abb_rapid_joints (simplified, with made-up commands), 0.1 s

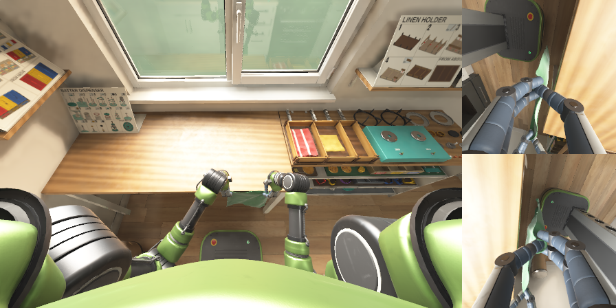R joints 5 -22 129 23 -77 163, 349 -182 874, -14 18 -97, -95 -30 8, 0, tips 0 2 143, 12 6 147, -12 4 147. L joints -34 -13 123 -9 -79 -141, 350 13 875, -17 -21 -96, 98 0 -17, 0, tips 0 1 145, 12 -2 147, -12 -5 147. Torso joints 655. Base. Head 0 58. Camera 100 0 1646, 53 0 -85, 0 -100 0
T_ROB_R: MoveAbsJ [5.5,-22.0,128.6,22.8,-77.1,162.6], v10, fine, tool0;
T_ROB_R: g_MoveTo 0.0;
T_ROB_R: Set_thumb [0.0,1.9,143.1];
T_ROB_R: Set_index [11.5,5.9,147.3];
T_ROB_R: Set_middle [-11.5,3.7,147.2];
T_ROB_L: MoveAbsJ [-33.9,-13.0,122.7,-8.6,-79.0,-141.2], v10, fine, tool0;
T_ROB_L: g_MoveTo 0.0;
T_ROB_L: Set_thumb [0.0,0.9,144.7];
T_ROB_L: Set_index [11.5,-1.7,146.8];
T_ROB_L: Set_middle [-11.5,-4.7,147.1];
Set_torso [654.8];
Set_base [0.0,0.0,0.0];
Set_head [-0.1,58.0];

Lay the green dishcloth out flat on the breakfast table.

T_ROB_R: MoveAbsJ [8.7,-19.0,124.6,24.0,-80.1,162.3], v200, fine, tool0;
T_ROB_R: g_MoveTo 0.2;
T_ROB_R: Set_thumb [0.0,26.5,125.5];
T_ROB_R: Set_index [11.5,-19.4,132.7];
T_ROB_R: Set_middle [-11.5,-19.8,133.0];
T_ROB_L: MoveAbsJ [-34.3,-10.4,118.6,-6.8,-78.9,-142.4], v200, fine, tool0;
T_ROB_L: Set_thumb [0.0,-27.3,125.3];
T_ROB_L: Set_index [11.5,22.3,132.6];
T_ROB_L: Set_middle [-11.5,19.2,133.3];
